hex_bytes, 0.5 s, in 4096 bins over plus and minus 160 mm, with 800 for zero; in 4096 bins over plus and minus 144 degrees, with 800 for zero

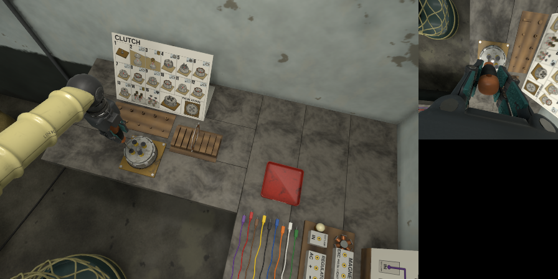R -309 801 382, 2 100 -1, 43 0 90, 31. Base. Camera 1071, 0 91 40, 100 0 0

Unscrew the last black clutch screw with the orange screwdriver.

7FD80880D7EC80159CFED800800800
